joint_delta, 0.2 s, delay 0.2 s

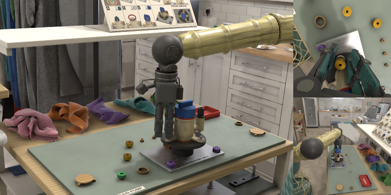R joints 135 43 59 114 -60 -80 16, 633 -160 110, 0 0 -100, 69 -73 0, 32. Torso joints 405. Camera -42 660 533, 64 -71 -30, -73 -68 3

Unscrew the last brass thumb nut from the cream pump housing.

R491505515504491493427484
